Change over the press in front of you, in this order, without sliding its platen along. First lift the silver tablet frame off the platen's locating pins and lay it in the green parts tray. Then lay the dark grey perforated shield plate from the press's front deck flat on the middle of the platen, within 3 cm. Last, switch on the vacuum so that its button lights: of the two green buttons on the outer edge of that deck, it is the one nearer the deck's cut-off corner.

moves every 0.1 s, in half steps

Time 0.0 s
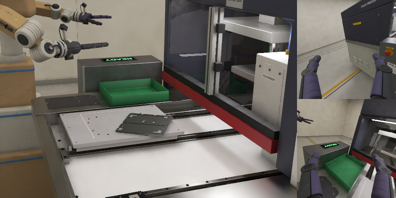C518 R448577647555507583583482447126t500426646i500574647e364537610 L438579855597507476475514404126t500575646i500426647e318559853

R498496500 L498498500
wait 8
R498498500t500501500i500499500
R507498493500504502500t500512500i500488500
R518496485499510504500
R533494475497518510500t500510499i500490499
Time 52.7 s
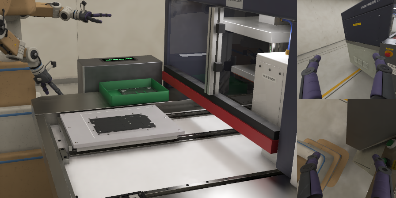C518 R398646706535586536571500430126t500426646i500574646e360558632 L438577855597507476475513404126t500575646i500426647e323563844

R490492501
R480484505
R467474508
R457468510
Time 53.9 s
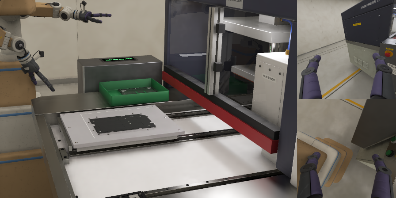C518 R384636710535587536571500430126t500426646i500574646e349556632 L438577855597507476475513404126t500575646i500426647e323563844

hold
hold
hold
hold
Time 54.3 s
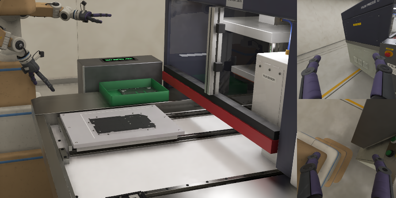C518 R384636710535587536571500430126t500426646i500574646e349556632 L438577855597507476475513404126t500575646i500426647e323563844

hold
hold
hold
hold
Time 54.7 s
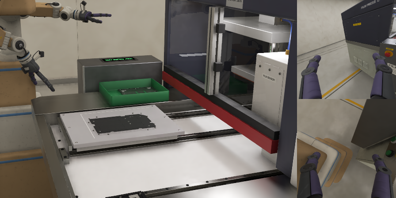C518 R384636710535587536571500430126t500426646i500574646e349556632 L438577855597507476475513404126t500575646i500426647e323563844

done
